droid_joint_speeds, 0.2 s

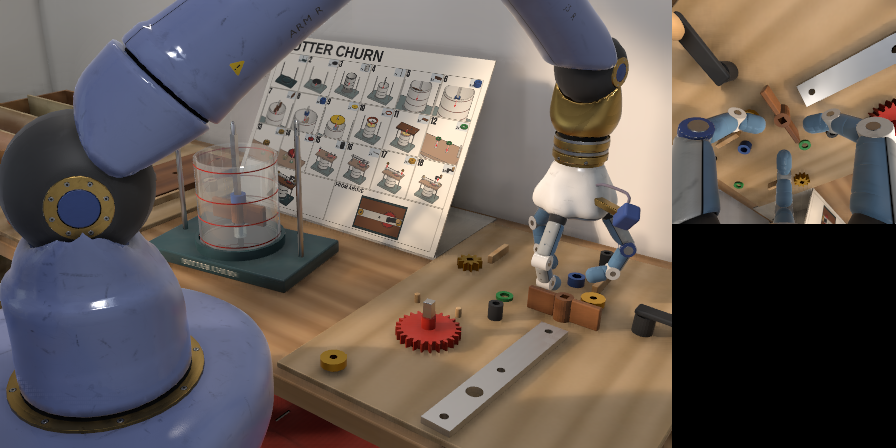R joints 33 46 18 85 -17 51 -127, 558 -190 62, 0 0 -100, -46 89 0, 46, tips 0 -31 132, 27 15 133, -27 15 133. Torso joints 584. Base. Camera -221 -488 475, 70 59 -39, 64 -77 -1

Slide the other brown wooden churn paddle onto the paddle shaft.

[0.00, 0.15, -0.02, -0.02, -0.03, -0.10, -0.01, 0.68, 0.000, 0.000, 0.000, 0.000, 0.000, 0.000, 0.000, 0.000, 0.000, 0.000, 0.000, 0.000, 0.00]
